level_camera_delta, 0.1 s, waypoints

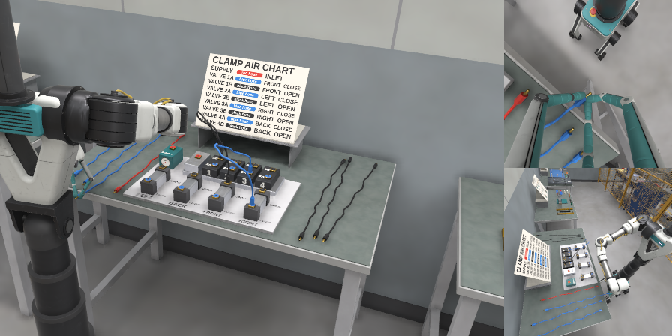R -562 948 1460, -1 100 0, -100 -1 6, 2, tips 0 -12 197, 0 2 194, -7 4 197. Base. Camera 1803, 2 48 87, 100 -5 0

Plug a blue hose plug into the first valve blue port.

R489501470499497499501t500514495i492493496m510486494 B500500500
